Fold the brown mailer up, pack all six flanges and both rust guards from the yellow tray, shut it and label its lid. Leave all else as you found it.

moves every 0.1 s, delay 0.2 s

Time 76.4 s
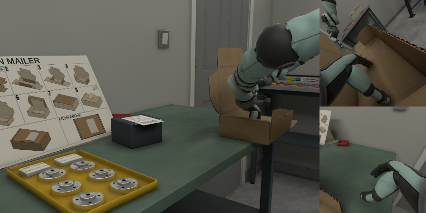C510 R588549572460578451420498561050t513511604i518571605m504575605e675478545 L574564496501600503445503416081t513510603i518412605m503408605e558495409

R500505497t500503500i500495500m500495500 Lm498503501
Rt500503500i500495500m500495500 Lt500494501
Rt500503500i500495500m500495500
R500500501t500503500i500495500m500495500
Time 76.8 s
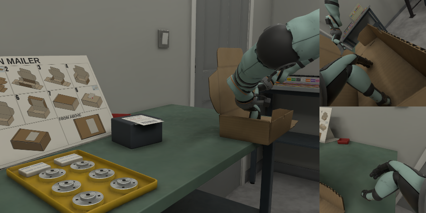C510 R588552570461578451420498560040t513515604i517565605m504569605e674480544 L575564496501600503445504416081t513511602i518412605m503409605e558495409

Rt500503500i500495500m500495500 Lm498504502
Rt500503500i500495500m500495500
Rt500503500i500495500m500495500
Rt500503500i500495500m500495500 Lt499494501
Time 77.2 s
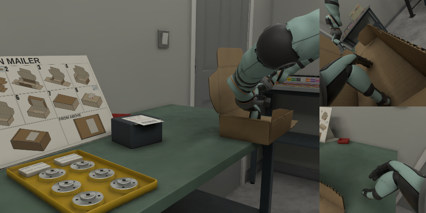C510 R588552570461578451420498560029t513518604i517559605m504563605e674480544 L575564496501600503445503416081t513511602i518412605m503409605e558495409

Rt500503500i500495500m500495500
Rt500504500i500495500m500495500
Ri500495500m500495500 Lm498505502
Rt500504500i500494500m500495500
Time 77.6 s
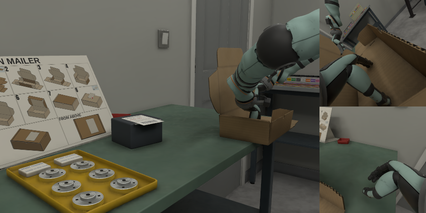C510 R588552570461578451420498560022t513521604i517553605m504557605e674480544 L575564496501600503445503416081t513511602i518412605m503409605e558495409

Rt499504500i500494500m500495500
Rt499504500i500494500m500495500
Rt500504500i500495500m500495500
Rt500504500m500494499 Lm498506502
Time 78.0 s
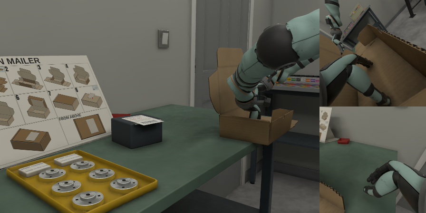C510 R588552570461578451420498560010t513526604i517546606m504551606e674480544 L575564496501600503445503416081t513511602i518412605m503409605e558495409

Rt500504500m500494499
Rt500504500m500495500
Rt500505500i500499500
Rt500505500
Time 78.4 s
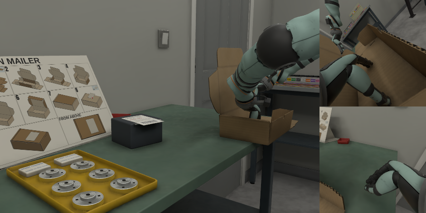C510 R588552570461578451420498560001t513530604i517543606m504545605e674480544 L575564496501600503445503416081t513511602i518412605m503409605e558495409

Rt500505500
Rt501507498i500495498m500497499 Lm498507502
R499502498t502517493i499487495m500494497
R496507492t503523488i498483492m500492495
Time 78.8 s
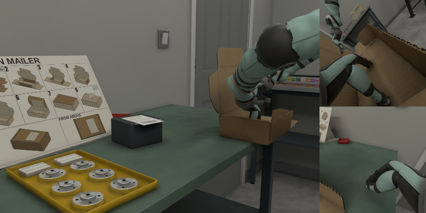C510 R588552570461578451420498560000t513534605i518543606m504542605e674480544 L575564496501600503445503416081t513511602i518412605m503409605e558495409

R494511485t504526486i497481491m501492495
R492512478t503515494i496491496m501496498
R491510474t504515492i498489494m501495497
R494505474t506523486i498483490m501491495
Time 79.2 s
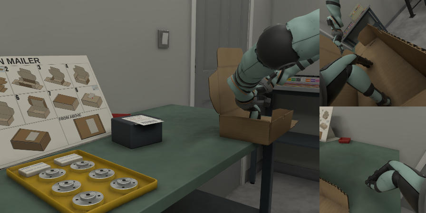C510 R587556565461578451420498560000t511541602i518538604m503540604e674482544 L575564496501600503445503416081t513511602i518412605m503410605e558495409

R501500477t507524486
R513498483t507525485i499483490 Lm498507502
R521498486
R522499484t506523486
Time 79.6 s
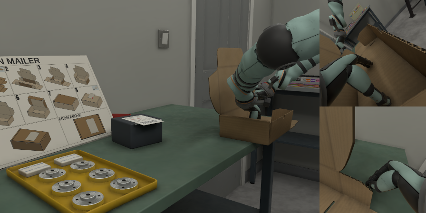C510 R586558554461578451420498561000t510542602i517536603m502540604e679481546 L575564496501600503445503416081t513511602i518412605m503410605e558495409

R518499480t506520488i498486492
R513499476m502492495 Lm498508502
R507499474500501501500t506522486i497482489m503489494
R500500472501501502500
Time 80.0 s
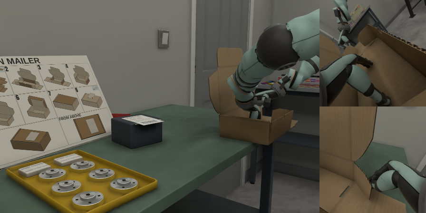C510 R594557547461578451421498561000t510543601i517536603m502540604e688481548 L575564496501600503445503416081t513512602i518412605m503410605e558495409

R493500472501502502500t504521487i497482489
R487500474501503503500t503508496i499495497m501496497
R482501478502503503500t503505498i499497498m501497498
R478501483503503503500t503507497i499496498
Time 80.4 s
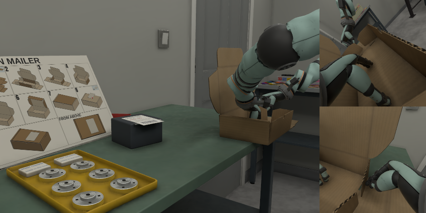C510 R595557536458578453422495562000t511544601i518536603m503540605e693486548 L575564496501600503445503416081t513512602i518412605m503410605e559496409

R477501487503502503500t505521487i497485492m501490494
R479501493502502502500i498485491e484510493 Lm499508502
R484502497501502501500t505519488i497483489m502488494e487505495
R491501499t503504498i499496498m501496498e493502497
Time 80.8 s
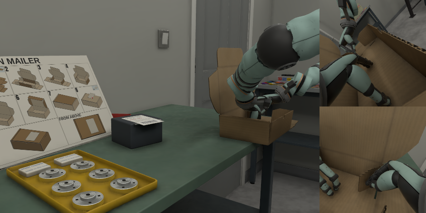C510 R586558527453578458425490565000t511544601i518536603m503541605e689495545 L575564496501600503445503416081t513511602i518412605m503410605e559496409

R496499500t505516490i499490494m502492495
R499496500t505519489i498488493
R503489499t506520488i498486492m502491494
R509478496 Lm499508503
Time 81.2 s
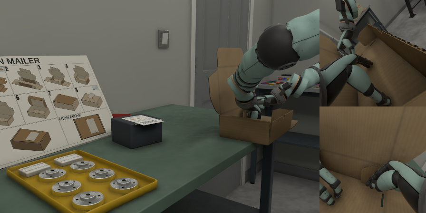C510 R582558526451578460426488566000t511545600i517535602m502540604e685496543 L575564496501600503445503416081t513512602i518412605m503410605e559495409

R512472495t505515491i498489493m502493496
R512474497499499500500t505518488i497484490m501489494
R509481499t503507496i499493496m501495497
R504491500t505518488i498487492m501491494 Lm499508502
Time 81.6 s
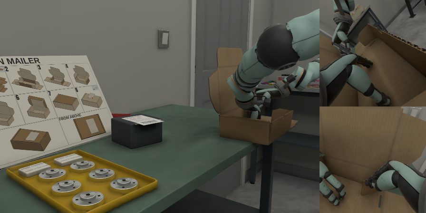C510 R585550525451578460426488566000t512546600i517535603m503540604e689491546 L575564496501600503445504416081t513511602i518412605m503410605e559495409

Rt505519488
Rt505519488
hold
Lt499494501
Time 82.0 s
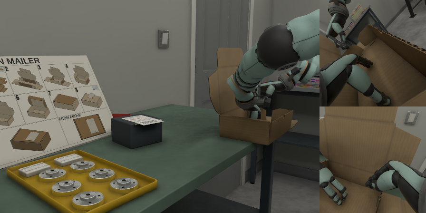C510 R588545525452577459426488566000t511546600i517534602m503539604e691487548 L575564496501600504445504416081t513511602i518412605m503410605e559496409

hold
hold
hold
hold
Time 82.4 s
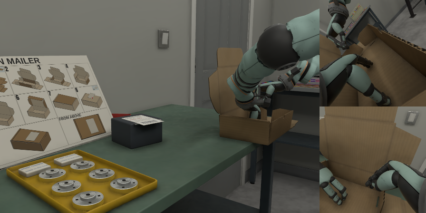C510 R587545525452577459426488566000t511547600i517534602m503539604e691487548 L575564496501600504445504416081t513511602i518412605m503410605e559496409

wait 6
Lm499508502
hold
Lm499508501
hold
hold
Lt498494501
hold
hold
hold
Lm499508503
hold
hold
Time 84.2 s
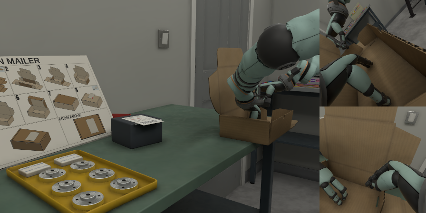C510 R587545525452577459426488566000t511547599i517534602m503539604e691487548 L575564496501600503446503416081t513511602i518412605m503410605e559495409

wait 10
Re506514497
Re512527493
Re513533490
Re512535487
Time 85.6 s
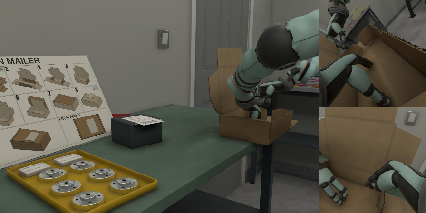C510 R587545524452577459426489566000t511547599i517534602m503539604e694493546 L575564496501600503446503416081t513511602i518412605m504410605e559495409

R500500500500500500500e511537483
Re509538479 Lm499509503
Re506537477
Re503525484
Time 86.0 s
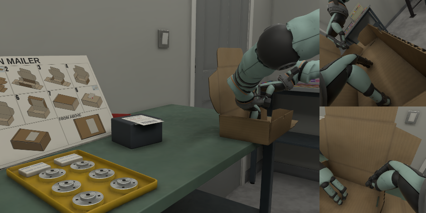C510 R588545525452577459425489566000t511547599i517534602m503539604e698504542 L575564496501600503446504416081t513511602i518412605m503410605e559495409

Lt498494501
Lm499509502
hold
hold
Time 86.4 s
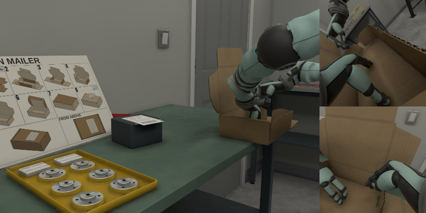C510 R588545524452577459425489566000t511547599i517534602m503539604e700514536 L575564496502600504446504416081t513511602i518412605m503410606e559496409

R508497503499500500500t505516490i498488493m501493496
R519495506498500500500t503499501i500505502m500507501
R536497511496499500500t500466508i502532507m499532505
R551499515494499500500t500446505i502551503m500548502 Lm499508502
R558498516494499500500t498446504i501551501m500544501 Lm499508502
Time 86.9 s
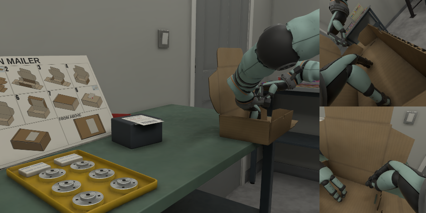C510 R592544526452577458426489566000t512547600i517535603m505540604e704513537 L575564496502600504446504416081t513511602i518412605m503410606e559496409

R559497515494498500500t502460497i499530497 Lm499508501
R560499512493498499500i499513496m500510497
R559501510493498499500
R545504509494498500500
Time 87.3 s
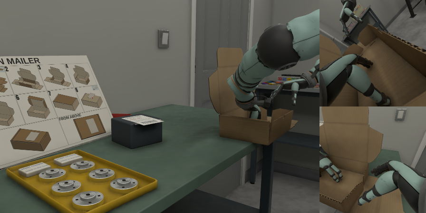C510 R616543532452573451425494565074t511497605i518582606m504586606e727501540 L575564497501600504446504416081t513511602i518412605m503411605e559496409

R530509510496500500500e509464503
R524511512498501499500e517500491
R522517513498500499500e524531479
R521533517i500504499
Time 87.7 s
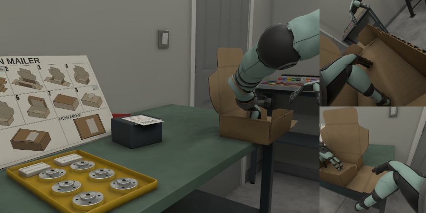C510 R638546537453569445424500565080t512490603i518585605m503590605e741483540 L575564497501600503446503416081t512511602i518412605m503411605e559495409

R516545520 Lt499494501
R509548515
R501541505500500500500 Lm500507503
R491526493
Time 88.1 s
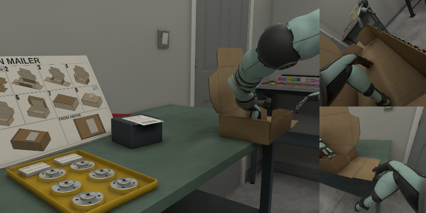C510 R645558543453568444423501564080t512490603i518588605m503590605e746499532 L575564496501600503446503416081t512511602i518412605m503410605e559495409

R486512487
R489503489
R493500494
hold
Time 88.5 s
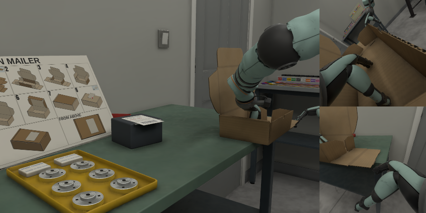C510 R643571541453568443423501564080t512490603i518589604m503590605e742510527 L575564496501600503446504416081t513511602i518412605m503410605e559495409

R498499500
hold
hold
hold
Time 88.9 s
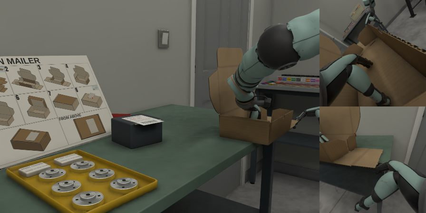C510 R642571540453568444424501564080t512490603i518589604m503590605e742510528 L575564496501600503446504416081t513511602i518412605m503410605e559495409

hold
R498499500
hold
Lt500494501
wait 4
R499499500
R497494497
R495487495
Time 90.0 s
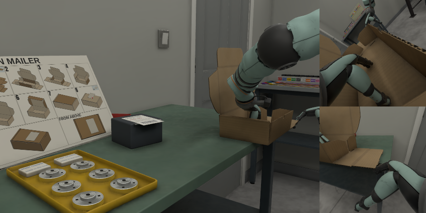C510 R642571540453568444424501564080t512490603i518589604m503590605e742510528 L575564496501600503446504416081t513511602i518412605m503410605e559495409

R494478496
R493471497e499468519 Lm500507502
R488470499500500499500e492465522
R482472501501500499500e485468522
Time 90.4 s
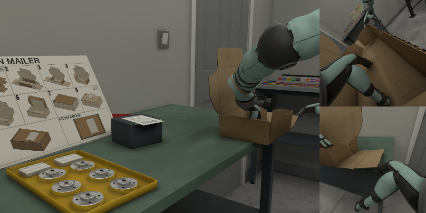C510 R640564538453568444424501565080t512490603i518589604m503590605e742500534 L575564496501600503446504416081t513511602i518412605m503410605e559496409

R478475501502499499500e482476518
R475478498502499498500e484490511
R474481494504501498500e490510501
R475484491508503500500
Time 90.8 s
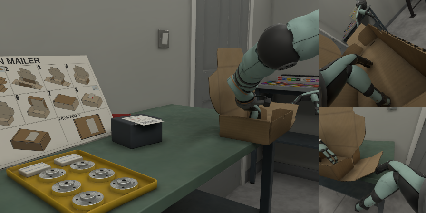C510 R633552538455570445423501564080t512490603i518589604m503590605e735490541 L575564497501600503446504416081t513511602i518412605m504410605e559495409

R479490486513507504500
R483495482517511508500 Lm499507502
R487497480519514508500
R488499479519516506500i501500500 Lt499494501
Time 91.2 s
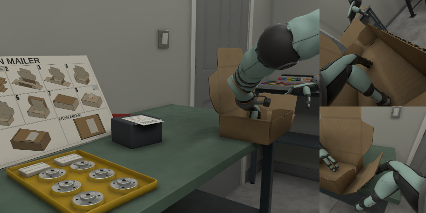C510 R624547534451575456426492567080t512490603i517589604m503590605e734502537 L575564497501600503446504416081t513511602i518412605m504410605e559495409

R488500477519518504500
R487501476518519503500
R486501477516520502500 Lm499506502
R484501479514517501500i502498501e470527441 Lm499506502
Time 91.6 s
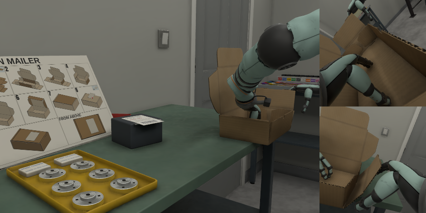C510 R618546526438578491445465576080t512490603i517591604m503590605e732531511 L575564497501600503446504416081t513511602i518412605m504410605e559495409

R479501484512503500500i502497501 Lm498506502
R476501492510489500500i502497501 Lm498506501
R479502499507480499500
R484503501503476496500i501499500
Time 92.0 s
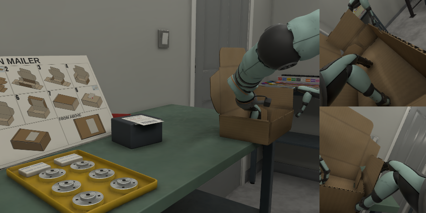C510 R612546519436574519462447576080t512490603i518590604m503590605e721543490 L575564496501600503445503416081t512510602i518412605m504410605e559495409

R486503500500477492500t501501501 Lt501495501
R486503498499479487500t501502501e489466561
R485505495499485482500t501503501e477467553 Lm501506502
R486506493501490478500i502498500e468474538
